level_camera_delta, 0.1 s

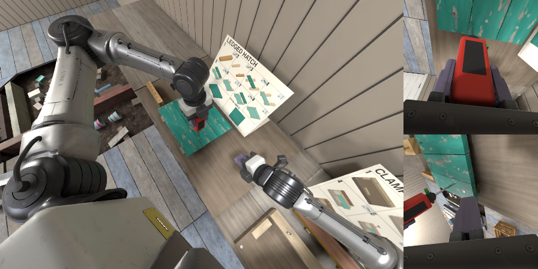R 145 502 105, -39 71 59, 39 71 -59, 0. L -13 432 240, 7 99 -11, 83 0 55, 42. Base. Head 41 68. Camera 706, 0 93 38, 100 0 0

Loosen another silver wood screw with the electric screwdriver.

R500500500 L524499517500500500489 B500500500
